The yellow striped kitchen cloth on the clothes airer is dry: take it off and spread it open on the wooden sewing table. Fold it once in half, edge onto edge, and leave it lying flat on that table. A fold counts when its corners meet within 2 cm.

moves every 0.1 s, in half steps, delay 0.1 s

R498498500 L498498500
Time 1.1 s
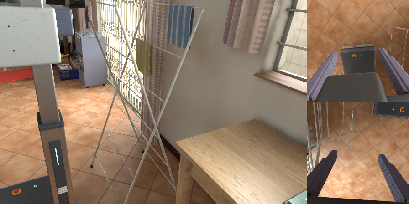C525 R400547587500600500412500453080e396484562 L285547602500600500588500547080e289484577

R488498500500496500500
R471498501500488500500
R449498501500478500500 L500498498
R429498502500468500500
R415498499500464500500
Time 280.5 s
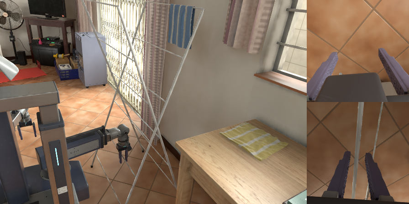C525 R467750547500600500412500453037e447688531 L285750602500600500588500547080e289688577

hold
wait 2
R500494500 L500494500
R500480500e500482502 L500482500e500482500
R500462500e500466502 L500464500e500466500
R500446500e500454502 L500446500e500454500
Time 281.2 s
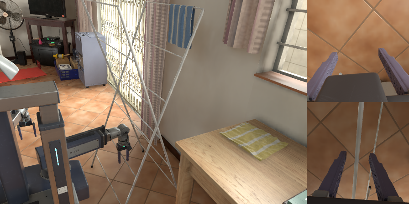C525 R467748547500600500412500453044e447684532 L285748602500600500588500547080e289684577

R500436500e500450502 L500438500e500450500
R498434500e500450502 L500436500e500450500
R498438500e500452500 L500438500e500452500
R500446500e500452502 L498448500e500452500
R500464500e500466502 L498464500e500466500
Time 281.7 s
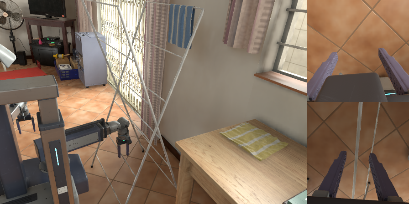C525 R467736547500600500412500453044e447672532 L285736602500600500588500547080e289672577

hold
hold
R485500516500496500536
R468498533500494500500
R446498555500490500500
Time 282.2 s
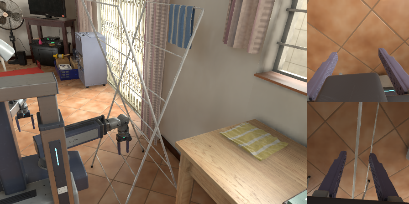C525 R465733549500600500413500451044e445670534 L285733602500600500588500547080e289670577

R431498567500488500500
R421498571500488500500
R415498570500488500500
R411498568500488500500
R410498563502488500500
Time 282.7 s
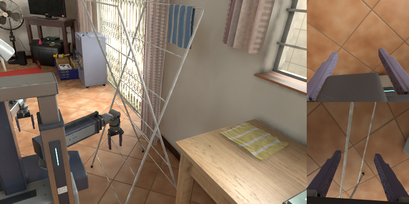C525 R447733565501600499418500443073e430670547 L285733602500600500588500547080e289670577

R406498559502488502500
R405498554502490502500
R419498543500492502500
R440498528502494500500
R467498515
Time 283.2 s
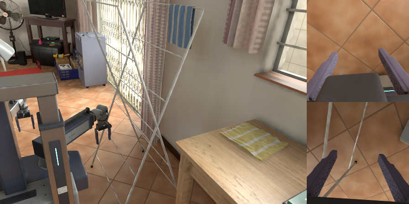C525 R426733578501600499423500436080e415670556 L285733602500600500588500547080e289670577

hold
hold
R500498500
hold
hold
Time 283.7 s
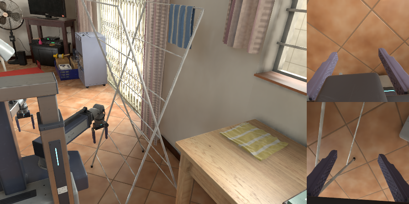C525 R423733579500600500423500436080e413670556 L285733602500600500588500547080e289670577

hold
hold
hold
hold
hold
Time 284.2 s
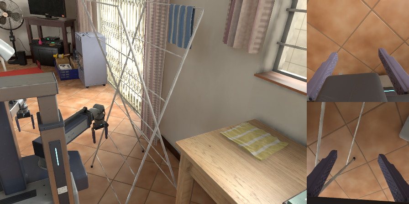C525 R423733579500600500423500436080e413670556 L285733602500600500588500547080e289670577

done
